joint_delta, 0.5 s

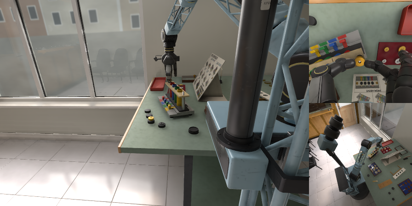R joints -35 45 -10 80 8 56 28, 746 385 145, 1 0 -100, 100 -7 1, 21, tips 0 -25 158, 30 110 168, 0 19 160, -30 111 168. Torso joints 529. Base. Camera -404 338 441, 92 13 -38, 12 -99 -5

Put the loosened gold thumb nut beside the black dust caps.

R574500621497401501030485t500502499i500500500m500496499r500500500 T502 B500500500
